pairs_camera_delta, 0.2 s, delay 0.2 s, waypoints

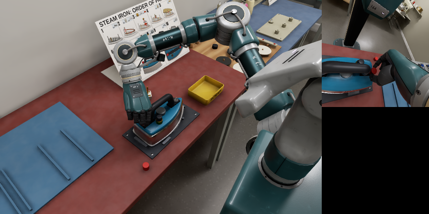R -55 41 789, 0 69 73, 33 69 -65, 11, tips 15 28 124, 15 64 126, 7 44 74, -10 40 66, -21 39 59. Base. Camera 707, 0 -69 -72

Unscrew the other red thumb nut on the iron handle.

position x=+0 y=+1 z=+0 rotation rx=+0.1 ry=-0.2 rz=-0.4 grip=-11 thumb thumb_x=+1 thumb_y=+7 thumb_z=-2 index index_x=+2 index_y=-10 index_z=-2 middle middle_x=+0 middle_y=+0 middle_z=-1 ring ring_x=+0 ring_y=+1 ring_z=+0 little little_x=-1 little_y=+1 little_z=-1 | base forward=+0 left=+0 turn_left=+0.0
